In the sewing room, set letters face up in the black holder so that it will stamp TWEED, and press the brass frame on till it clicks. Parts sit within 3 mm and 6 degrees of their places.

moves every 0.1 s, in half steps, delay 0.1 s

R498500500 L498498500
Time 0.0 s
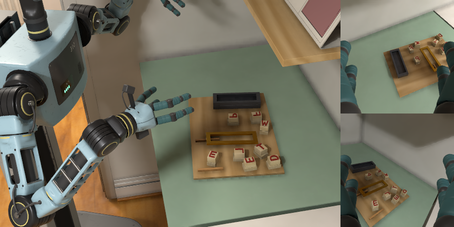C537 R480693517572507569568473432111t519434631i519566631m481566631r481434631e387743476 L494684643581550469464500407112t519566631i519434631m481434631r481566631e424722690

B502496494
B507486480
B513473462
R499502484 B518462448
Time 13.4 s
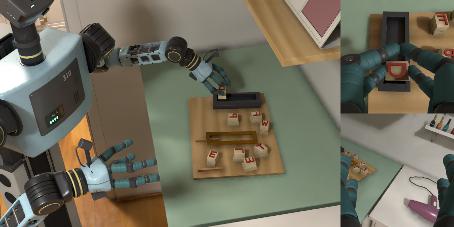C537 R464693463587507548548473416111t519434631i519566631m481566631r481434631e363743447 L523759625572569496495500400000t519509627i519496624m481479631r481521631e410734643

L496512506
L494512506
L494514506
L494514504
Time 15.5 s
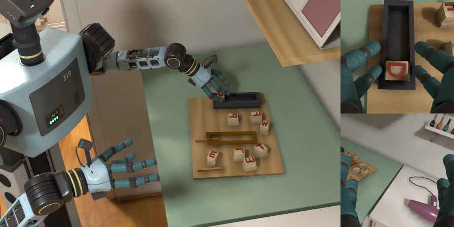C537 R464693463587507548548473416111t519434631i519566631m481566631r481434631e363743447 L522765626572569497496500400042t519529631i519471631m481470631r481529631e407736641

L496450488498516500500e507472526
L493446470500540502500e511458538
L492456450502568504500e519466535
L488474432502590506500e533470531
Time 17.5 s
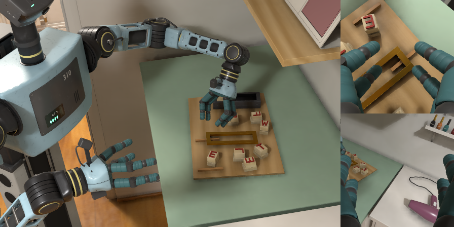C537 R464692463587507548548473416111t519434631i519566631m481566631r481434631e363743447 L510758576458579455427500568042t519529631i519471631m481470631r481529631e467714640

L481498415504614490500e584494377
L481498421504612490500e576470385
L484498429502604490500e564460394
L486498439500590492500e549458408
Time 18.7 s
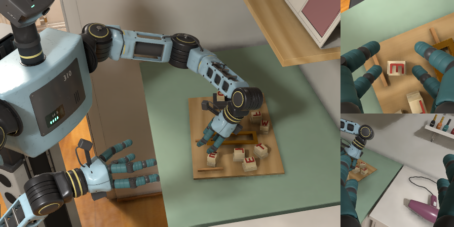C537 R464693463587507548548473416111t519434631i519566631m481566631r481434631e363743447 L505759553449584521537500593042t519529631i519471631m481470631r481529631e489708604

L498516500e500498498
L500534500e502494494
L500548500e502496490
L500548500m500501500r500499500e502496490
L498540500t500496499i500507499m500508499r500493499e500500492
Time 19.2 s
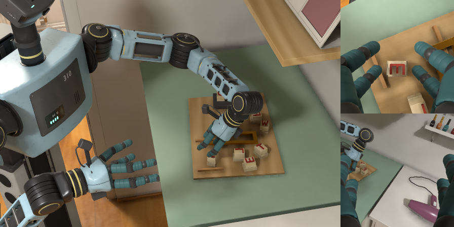C537 R464693463587507548548473416111t519434631i519566631m481566631r481434631e363743447 L505763553449584521537500593042t519529631i519471631m481470631r481529631e489708603

L498530502t500496500i500504500m500504500r500496500
L498520502t500489500i500511500m500512500r500489500
L498512502t500490501i500510501m500511501r500489501
L498506500t500495500i500505500m500505500r500495500
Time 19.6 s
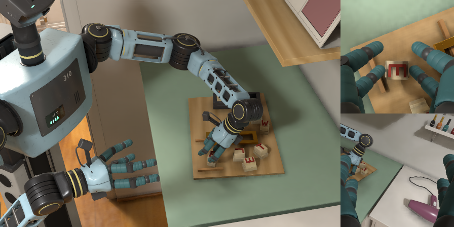C537 R464693463587507548548473416111t519434631i519566631m481566631r481434631e363743447 L505769553449584521537500593031t519524631i519476631m481477631r481524631e489708602

L498504500t500500499i500504498m500507497r500493497
Lt500496497i500511495m500516493r500484493
Lt500490495i500518492m500523490r500477490
Lt500491496i500514493
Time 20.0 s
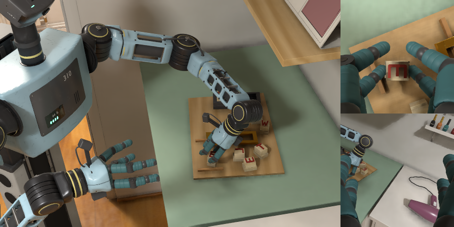C537 R464693463587507548548473416111t519434631i519566631m481566631r481434631e363743447 L505770553449584520537500593016t519518630i519485629m481479631r481522631e489708602

Lt500495498i500508496
Lt500499500i500502499
Li500501500
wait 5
L498482502
L498462502
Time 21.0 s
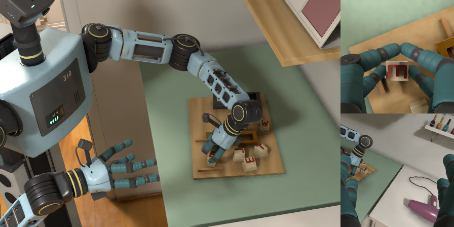C537 R464693463587507548548473416111t519434631i519566631m481566631r481434631e363743447 L505770553449584520537500593000t519510627i519496624m481479631r481521631e489708602

L500432504498498500500
L502414508500490500500e505458522
L507416526500462500500e500454548
L512432546500430502500e487462580
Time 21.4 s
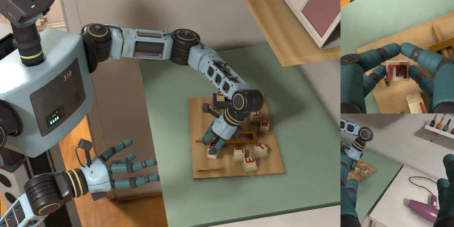C537 R464693463587507548548473416111t519434631i519566631m481566631r481434631e363743447 L505760553449584518534500594000t519510627i519496624m481479631r481521631e489705605

L520458565500404502500e470474607
L523478575500390502500e458482617
L527490577500386502500e446488616
L527494577498384502500
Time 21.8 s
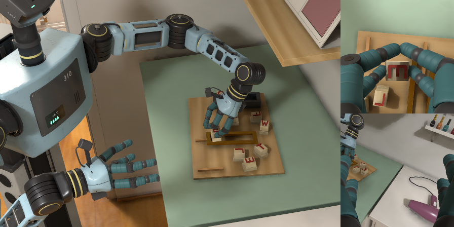C537 R464693463587507548548473417111t519434631i519566631m481566631r481434631e363743447 L508753562447584491482500598000t519510627i519496624m481479631r481521631e486699620

L529496577498384502500
L529496579500384500500
L531498579500384500500
L531496579500384500500
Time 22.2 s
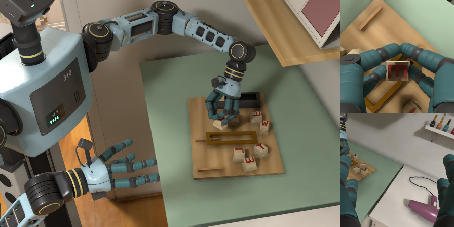C537 R464692463587507548548473417111t519434631i519566631m481566631r481434631e363743447 L514753574464584459425500567000t519510627i519496624m481479631r481521631e474696639

L531496581498386500500
L531496583498386500500
L531498583498386500500e410458551
L531498583500384500500e419458537
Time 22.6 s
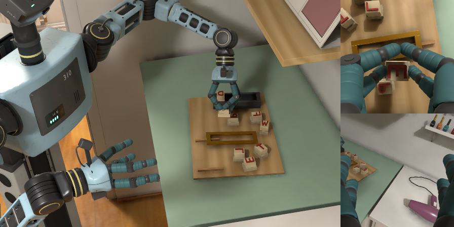C537 R464692463587507548548473417111t519434631i519566631m481566631r481434631e363743447 L520753587496584446400500507000t519510627i519496624m481479631r481521631e459688652

L531496583500384500500e425460529
L529496585500384500500
L529496585498386500500
L527498587498386498500
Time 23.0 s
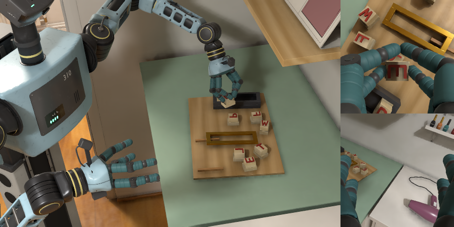C537 R464692463587507548548473417111t519434631i519566631m481566631r481434631e363743447 L526752602530584455418500443000t519510627i519496624m481479631r481521631e446681657

L527498585500388498500
L525498581500394498500
L517508573500406498500
L510522564500422498500e504508500
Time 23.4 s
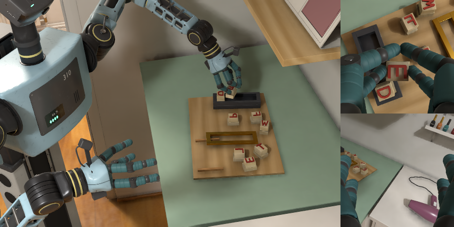C537 R464693463587507548548473416111t519434631i519566631m481566631r481434631e363743447 L531753616551584481466499406000t519510627i519496624m481479631r481521631e442673657

L500534546502448498500e506520502
L493538528
L492528514502490500500
hold
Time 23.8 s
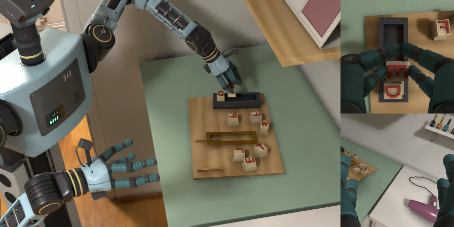C537 R464692463587507548548473417111t519434631i519566631m481566631r481434631e363743447 L532758624555584496494499400000t519510627i519496624m481479631r481521631e442675657

hold
hold
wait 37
L496500500
L496504502
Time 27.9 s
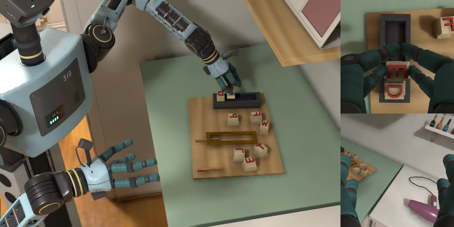C537 R464692463587507548548473416111t519434631i519566631m481566631r481434631e363743447 L531759625554584497495500400000t519510627i519496624m481479631r481521631e443675657

L494508504
L494510506
L494512506
L494512504
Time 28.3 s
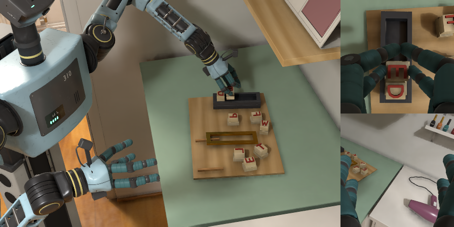C537 R464692463587507548548473416111t519434631i519566631m481566631r481434631e363743447 L531761625554584497495500400000t519510627i519496624m481479631r481521631e443675657

L494512502
L492512502
L492512502
L492512500
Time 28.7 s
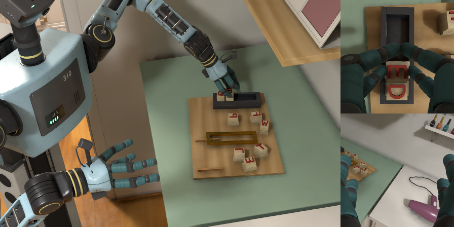C537 R464693463587507548548473416111t519434631i519566631m481566631r481434631e363743447 L530763626554584497495500400000t519510627i519496624m481479631r481521631e443676657

L494510500
L494510500
L494508500
hold
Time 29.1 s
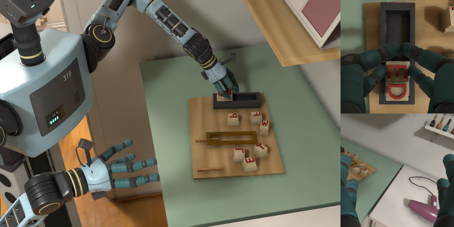C537 R464692463587507548548473416111t519434631i519566631m481566631r481434631e363743447 L529765626554584497495500400000t519510627i519496624m481479631r481521631e443676657

Lt500502501i500498501m500518493r500482493
L498498500t500510503i500487505m500506498r500494498
Lt500517504i500477506m500494500r500505500
Lt500516503i500477505m500492500r500508500
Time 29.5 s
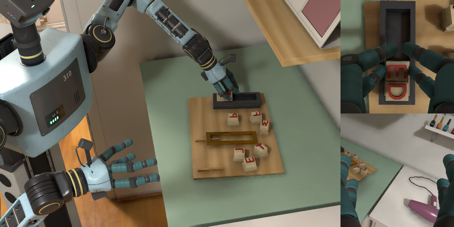C537 R464693463587507548548473416111t519434631i519566631m481566631r481434631e363743447 L529766626554584497495500400010t519516629i519490627m481478631r481522631e444676657

Lm500491500r500508500
Lm500495500r500505500
Lm500498500r500502500
hold
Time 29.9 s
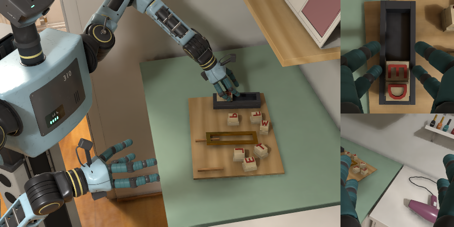C537 R464692463587507548548473416111t519434631i519566631m481566631r481434631e363743447 L529766626554584497495500400042t519529631i519471631m481470631r481530631e444676657

L498492500
L498474498
L498456488500506500500
L501446462500518498500
L505450426500532494500
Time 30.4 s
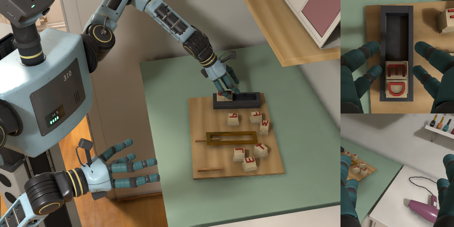C537 R464692463587507548548473416111t519434631i519566631m481566631r481434631e363743447 L529761625554584496493500400043t519529631i519470631m481470631r481530631e442675657

L508468390498548492500
L509484364496562490500
L509496350494568490500
L509502344494572488500
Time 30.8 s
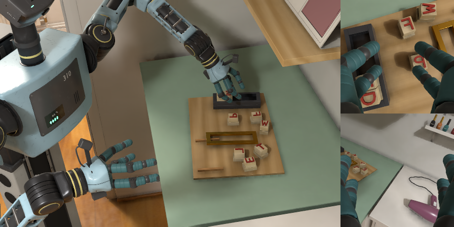C537 R464693463587507548548473416111t519434631i519566631m481566631r481434631e363743447 L531756607554582481466500406043t519529631i519470631m481470631r481530631e445676657

L510504340492574488500
L512504340490574488500
L510504340490574490500
L509504344488572492500
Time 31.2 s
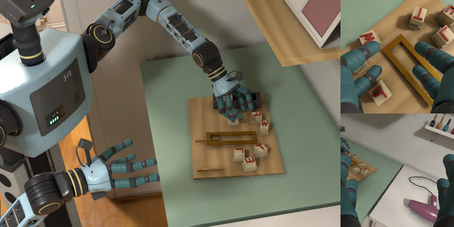C537 R464692463587507548548473416111t519434631i519566631m481566631r481434631e363743447 L533757580546578457431500427043t519529631i519470631m481470631r481530631e455684654

L509504348488570494500
L509502358488566494500
L508502374490558494500e566560430
L506500394490550496500e556550432
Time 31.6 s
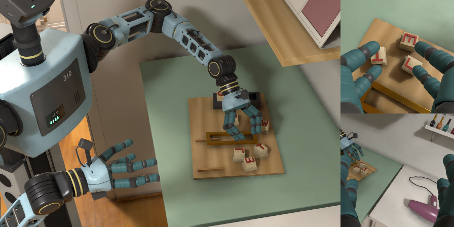C537 R464693463587507548548473416111t519434631i519566631m481566631r481434631e363743447 L535758555527573438409500459043t519529631i519470631m481470631r481530631e468697645

L505500420492538498500
L502500442494526498500
L499498468496514498500
L498498486
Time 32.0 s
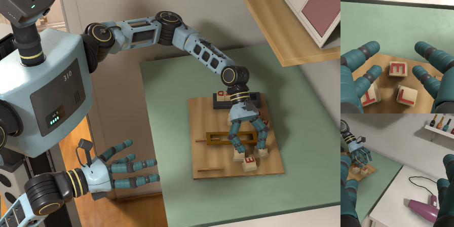C537 R464693463587507548548473416111t519434631i519566631m481566631r481434631e363743447 L536758542514570430402500480043t519529631i519470631m481470631r481530631e476704635

hold
L498500500
hold
L498500500
hold
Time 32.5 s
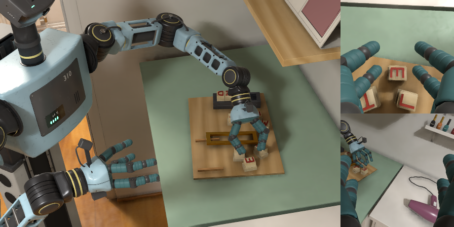C537 R464693463587507548548473416111t519434631i519566631m481566631r481434631e363743447 L536758541513570430402500481043t519529631i519470631m481470631r481530631e477705634

L498504500
L498518500500502500500
L498536500
L498546500
L496548500t500499500i500501500m500501500r500499500
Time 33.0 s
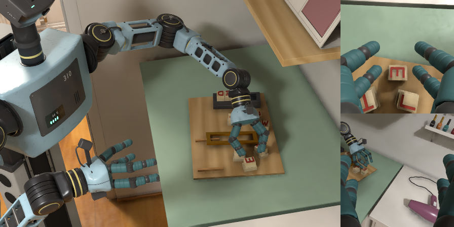C537 R464692463587507548548473416111t519434631i519566631m481566631r481434631e363743447 L536761541513570430402500482043t519529631i519470631m481470631r481530631e477706633

L496540500t500494499i500509499m500509499r500492499
L498528500t500493500i500507500m500507500r500493500
L498518500t500489500i500512500m500511500r500489500
L498510500t500490501i500510501m500510501r500489501
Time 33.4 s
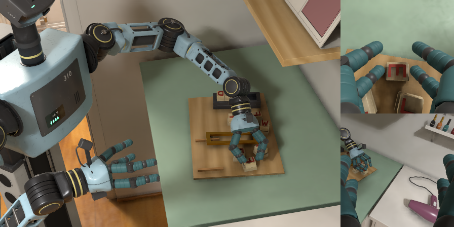C537 R464692463587507548548473416111t519434631i519566631m481566631r481434631e363743447 L536768541513570429402500482033t519525631i519476631m481476630r481525630e477709632

Lt500499499i500503499m500504499r500496499
L498504502t500497497i500508496m500512495r500488495
Lt500492495i500516492m500521491r500479491
Lt500490496i500517492m500523490r500478491
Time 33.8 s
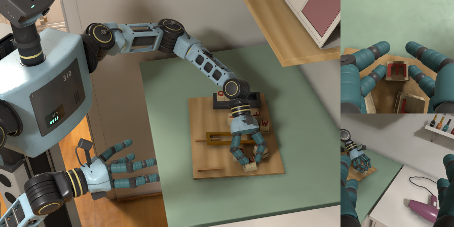C537 R464692463587507548548473416111t519434631i519566631m481566631r481434631e363743447 L536769541513570429402500482017t519518630i519484630m481478631r481522631e477709631

Lt500494498i500511495m500522491
Li500503498
Li500502499
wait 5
L498484502
L498466502
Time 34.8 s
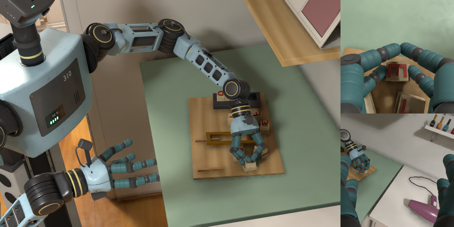C537 R464693463587507548548473416111t519434631i519566631m481566631r481434631e363743447 L536770541513570429402500482000t519510627i519497624m481479631r481521631e477709631

L498438502
L498420508500498500500
L499416540500482500500
L499426578500464500500
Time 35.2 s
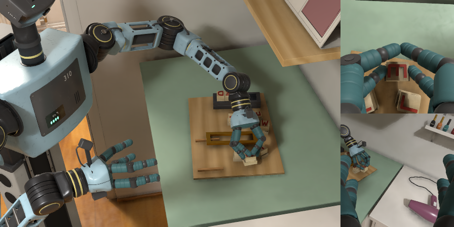C537 R464693463587507548548473417111t519434631i519566631m481566631r481434631e363743447 L536762541513570430402500482000t519510627i519497624m481479631r481521631e476706633

L500448618500444500500
L501470642500432500500
L501486654500426500500
L501494656498426500500
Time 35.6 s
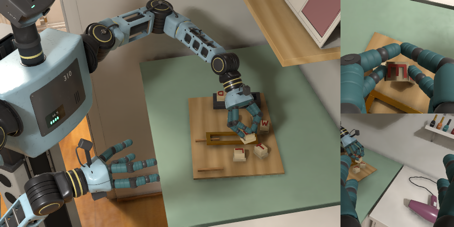C537 R464692463587507548548473417111t519434631i519566631m481566631r481434631e363743447 L537752558532570436410500456000t519510627i519497624m481479631r481521631e467695646

L501496656498424500500
L499498656498424500500e425438535
L498496658500424500500e427454529
L500496658500424500500
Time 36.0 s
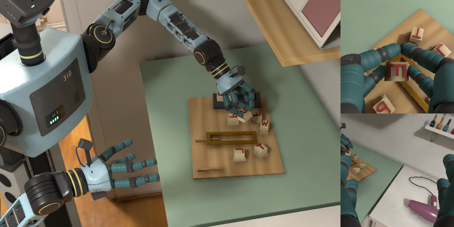C537 R464692463587507548548473417111t519434631i519566631m481566631r481434631e363743447 L538752584556570455437500422000t519510627i519497624m481479631r481521631e454682654

L501498654500426500500
L501502644500430500500
L498514624500440500500
L492526600500454500500
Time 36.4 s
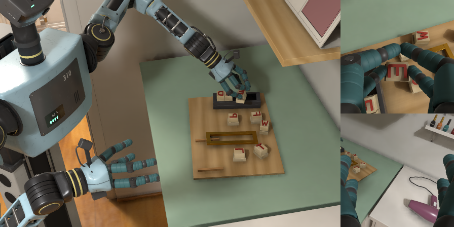C537 R464692463587507548548473417111t519434631i519566631m481566631r481434631e363743447 L538752610569570481474500404000t519510627i519497624m481479631r481521631e443678658

L490534566502470500500
L487536538
L489526516e500516502
Le498512502
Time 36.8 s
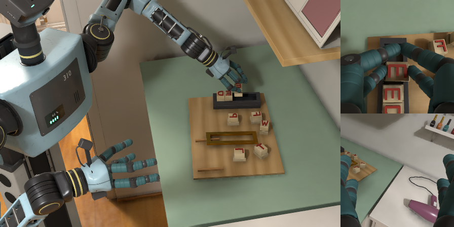C537 R464692463587507548548473417111t519434631i519566631m481566631r481434631e363743447 L537757624572570496494500400000t519510627i519497624m481479631r481521631e440679659

hold
hold
hold
hold
hold
